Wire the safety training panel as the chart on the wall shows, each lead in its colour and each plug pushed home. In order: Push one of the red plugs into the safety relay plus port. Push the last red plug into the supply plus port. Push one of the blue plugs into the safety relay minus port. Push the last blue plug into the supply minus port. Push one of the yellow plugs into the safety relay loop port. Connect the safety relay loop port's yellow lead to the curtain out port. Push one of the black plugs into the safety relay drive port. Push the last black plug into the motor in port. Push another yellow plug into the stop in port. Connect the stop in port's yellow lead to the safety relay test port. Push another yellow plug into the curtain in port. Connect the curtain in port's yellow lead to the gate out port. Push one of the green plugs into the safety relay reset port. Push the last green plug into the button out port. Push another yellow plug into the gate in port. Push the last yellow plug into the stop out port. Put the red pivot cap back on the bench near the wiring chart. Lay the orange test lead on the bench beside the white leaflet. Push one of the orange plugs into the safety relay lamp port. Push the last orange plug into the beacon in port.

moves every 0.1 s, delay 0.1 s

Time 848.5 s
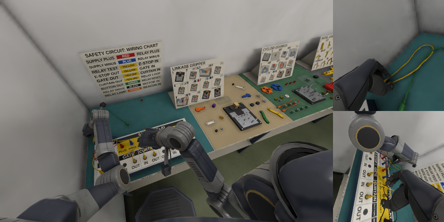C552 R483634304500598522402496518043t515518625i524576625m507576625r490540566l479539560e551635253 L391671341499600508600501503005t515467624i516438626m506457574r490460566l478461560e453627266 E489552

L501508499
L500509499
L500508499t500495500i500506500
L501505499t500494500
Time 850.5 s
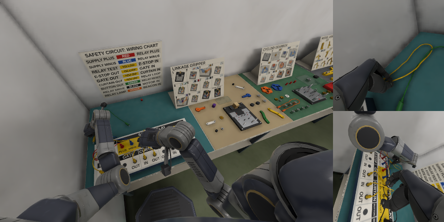C552 R483634304500598522402496518043t515518625i524576625m507576625r490540566l479539560e551635253 L393670342499600509600500506000t514462625i516447626m506457566r491460558l479460553e453626267 E489552

L526485515500485500500m500499500r499498500l500499500
L529493518500484500500
L530501518500484500500
L528508517500484500500
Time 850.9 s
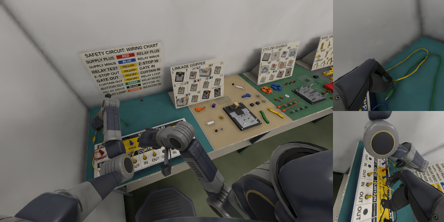C552 R483634304500598522402496518043t515518625i524576625m507576625r490540566l479539560e551635253 L404664349497600508596500527000t514462625i517448626m506456565r490458557l479459552e457619277 E489552

L524513514500484500500
L518517510500487500500
L512520506500491499500
L506517502500495499500
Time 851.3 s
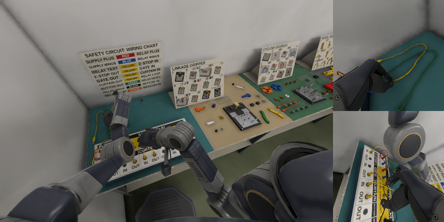C552 R483634304500598522402496518043t515518625i524576625m507576625r490540566l479539560e551635253 L414669356495600507587501548000t514462625i517448626m506455565r490458558l479459552e456609288 E489552

L503512500m500500501r500500501l500500501
L501506499t501495498i500504498m500501503r500500502
Lt501504499i499494500m500500506r500502504l500500503
Lt501510500i498487500m500501508r500501504l500501504
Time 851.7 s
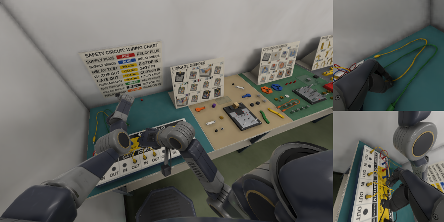C552 R483634304500598522402496518043t515518625i524576625m507576625r490540566l479539560e551635253 L416674357495600507585501552000t514462625i517448626m506456567r490458559l478459553e453604292 E489552

Lt501510500i498482500m500500506l501502505
Lt501508500i498482499r500500502
Lt500504500i498486498r500500502l501501503
Lr500500502
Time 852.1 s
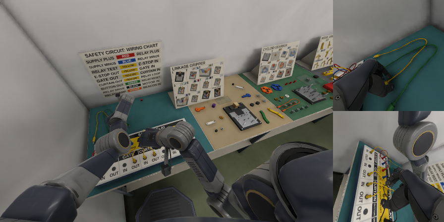C552 R483634304500598522402496518043t515518625i524576625m507576625r490540566l479539560e551635253 L416674357495600507585501552011t515471624i515433625m506456574r490459563l479461558e453604292 E489552

L500501497t500501500i500496499r500501503l500500501
L501497497t500496499i501506500m500500499r500501501l500500499
L501491498t501492498i502511500m500500497r500500497l500500497
L500481499r500500497l501500497
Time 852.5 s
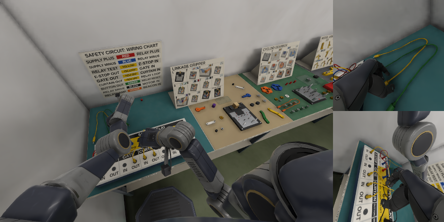C552 R483634304500598522402496518043t515518625i524576625m507576625r490540566l479539560e551635253 L416674357495600507585500552011t515470623i515431624m506456573r490460565l479461559e455605291 E489552

L500475498t500495499m500500497r500500497l501499497
L500483498t499507502i499495502m500500503r500500503l500500502
L501494498t499504501i499498501m500500503r500500503
Lt500507502i499497501m500500502r500500502l500500502
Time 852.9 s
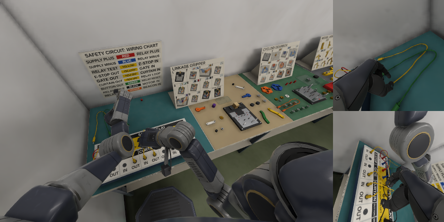C552 R483634304500598522402496518043t515518625i524576625m507576625r490540566l479539560e551635253 L416666357495600507585500552004t516465623i516437624m506456571r490460563l479461557e456606290 E489552

L500500499t500504501i499500500m500500501r500500501l500500501
R500500501499500500500t500506500i500496500m500496500 L500498499
R500499507493499501500t500507500i500490500m500495500 L500486498501499500500
R500497516486498501500t500507500i500495500m500495500 L500474497501498500500
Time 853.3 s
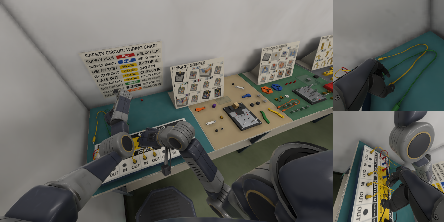C552 R483634305500598520402496518039t515520625i524574625m506574625r490540566l479539560e550635256 L416665357495600507585500552012t515472625i515434625m506457574r490460566l478461559e457607290 E489552

R499495530483498501500t500505500i500495500m500495500 L497467492500496500500e508499499
R498493542484498501500i500497500m500495500 L495466484500495501500e509503496
R498492548486498502500t500503499m500499500r500500499 L491479471500493501500e506513487
R498491549487498502500t500501500m500498500r500499500 L488498462500492500500e503520480
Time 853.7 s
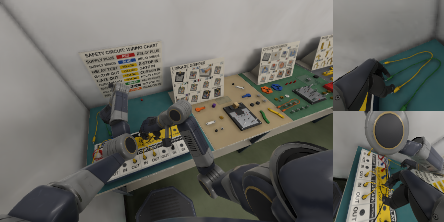C552 R482632316498600498401499515027t515526625i524568625m506568625r490540566l479539560e544632272 L415653353495600508582500557012t515472625i515434625m506457574r490460566l478461559e460607288 E489552

R498491549488498501500r500499500 L490518467500494500500
R498492549488499501500r500500501 L493531479499496500500
R498495547487499501500r500501500 L496534490
R499497542486498501500 L499530496
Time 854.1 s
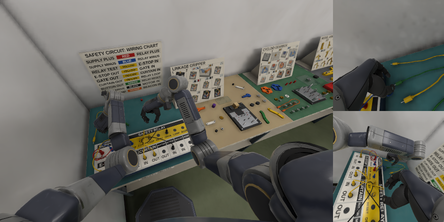C552 R481628338496597478401499513024t515527625i524566625m506567625r490540566l479539560e538622294 L411659340494600507577500564012t515472625i515434625m506457574r490460566l478461559e461616280 E489552

R500499531485498502500 L500522498
R500501520485499502500 L501515497
R500501508491499501500 L501507497
R500500500498500500500
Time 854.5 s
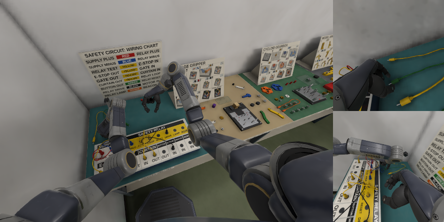C552 R480627352495589455400500510024t515527625i524566625m506566625r490540566l479539560e535608308 L410670339494600506576500565012t515472625i515434625m506457574r490460566l478461559e459617278 E489552

L500499499
hold
hold
L500503499500503500500
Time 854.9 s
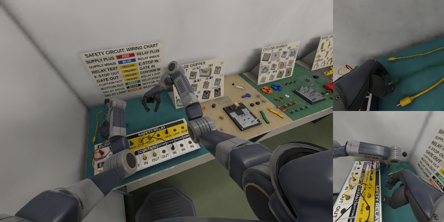C552 R480628353495588453400500510024t515527625i524566625m506566625r490540566l479539560e535607309 L410670339494600507576500564012t515472625i515434625m506457574r490460566l478461559e459617278 E489552

L500506499500506500500
L500507499501505500500
L500507498
L500508498
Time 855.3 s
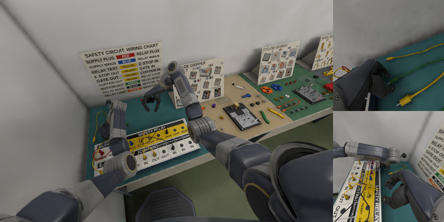C552 R480628352495588453400500510024t515527625i524566625m506566625r490540566l479539560e535607309 L410673339494600507580500560012t515472625i515434625m506457574r490460566l478461559e459619276 E489552

L500507499t500495500i500504500
L500504499t500494500i500505500
L500505499
Lt501493500i501505500
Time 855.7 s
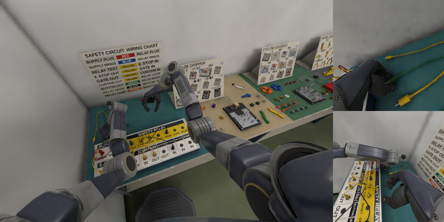C552 R480628353495588453400500510024t515527625i524566625m506566625r490540566l479539560e534607309 L410675339494600508580500560010t514471625i515436626m506457574r490460566l478461559e459619276 E489552

Lt501493499i501505500
Lt501493499i501505500
Lt501492499i500505500
Lt501497499i500501499
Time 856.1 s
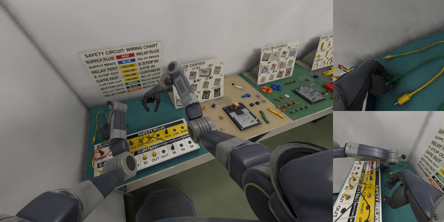C552 R480628353495588453400500510024t515527625i524566625m506566625r490540566l479539560e534607309 L410675340495599509580499559004t514468625i516442626m506456574r490460566l478461559e458619277 E489552

Lt502493498i501505498m500500499r500500499l501500499
Lt502489497i501508497m500500497r500500497l501500497
hold
Lt502489497m500500497r500500497l501500497
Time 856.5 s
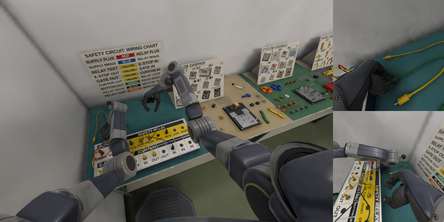C552 R480628353495588453400500510024t515527625i524566625m506566625r490540566l479539560e534607309 L410675340495599509580499559003t514467625i516444625m506456573r490460565l479461558e458619277 E489552

L499503496m500500497r500500497l501499497
L500496496500501501500t502489497m500500497
R497499498 L502486497502502502500m500500497r500500497l500500498
R488498494 L506477498507506503500m500500497r500499497l500500498
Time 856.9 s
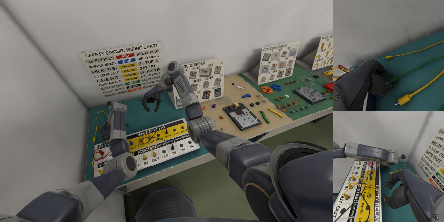C552 R480628353495588453400500510024t515527625i524566625m506566625r490540566l479539560e535607309 L411674339495599508581499559002t514467625i516444625m506456569r490460561l479460555e459620275 E489552

R478498489 L510474497511509503500
R474499488 L515474497514511504500m500500497r500499498l500499498
R477500490 L518476497514511504500
R487500494 L521479498514511504500m500500497r499499499l500499499
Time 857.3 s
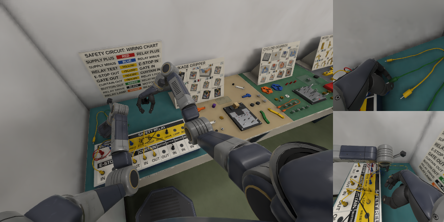C552 R472627349495588453400500510024t515527625i524566625m506566625r490540566l479539560e531607308 L415663339492597525588495548002t514466625i516443625m507456566r490459558l479460552e462626264 E489552

R496500498 L525481500514511504500
L529483500514511504500
L531484499513511504500m500499499r500499499l500499499
L532486500514511504500
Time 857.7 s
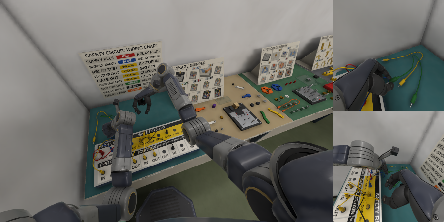C552 R468628348496588453400500510024t515527625i524566625m506566625r490540566l479539560e529606307 L428653340492587549596492528002t514466625i516443625m507456563r490459557l478459551e459632246 E489552

L534489500514511504500
L536491500514511503500
L537492500514511503500
L538494501514511504500
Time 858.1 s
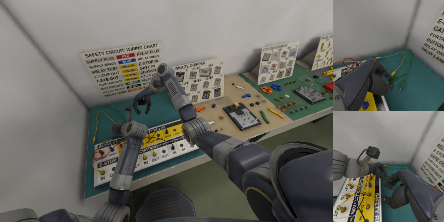C552 R468628349495588453400500510024t515527625i524566625m506566625r490540566l479539560e529607307 L441649341497576565599493513002t514466625i516443625m507455563r490458556l478458551e455634239 E489552

L539496501513511504500
L536498500512510503500
L530500500511509503500
L518500500
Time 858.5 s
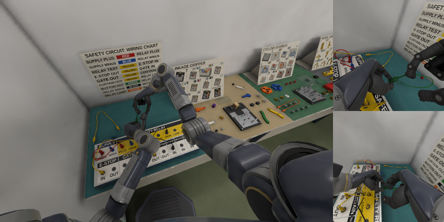C552 R468628349495588453400500510024t515527625i524566625m506566625r490540566l479539560e529606307 L460646343506560580600499494002t514466625i516443625m507455563r490458556l478458551e449635232 E489552

L506500499502502500500
hold
L499499499
hold
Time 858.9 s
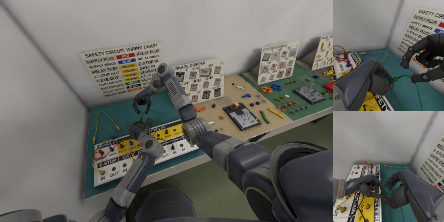C552 R468628349495588453400500510024t515527625i524566625m506566625r490540566l479539560e529606307 L463646343508557582600500490002t514466625i516443625m507455563r490458556l478458551e449635232 E489552

hold
hold
hold
hold
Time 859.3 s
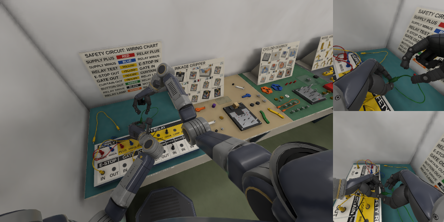C552 R468628349495588453400500510024t515527625i524566625m506566625r490540566l479539560e529606307 L463646343508557582600500490002t514466625i516443625m507455563r490458556l478458551e449635232 E489552

hold
hold
hold
hold
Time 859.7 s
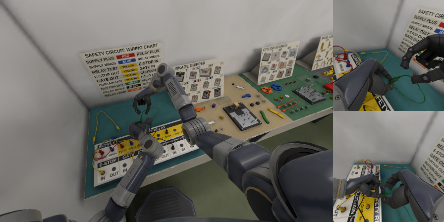C552 R468628349495588453400500510024t515527625i524566625m506566625r490540566l479539560e529606307 L463646343508557582600500490002t514466625i516443625m507455563r490458556l478458551e449635232 E489552

hold
hold
hold
hold
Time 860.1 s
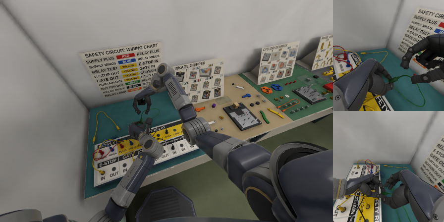C552 R468628349495588453400500510024t515527625i524566625m506566625r490540566l479539560e529606307 L463646343508557582600500490002t514466625i516443625m507455563r490458556l478458551e449635232 E489552

Lt500490497i501508497r500499500
hold
hold
hold
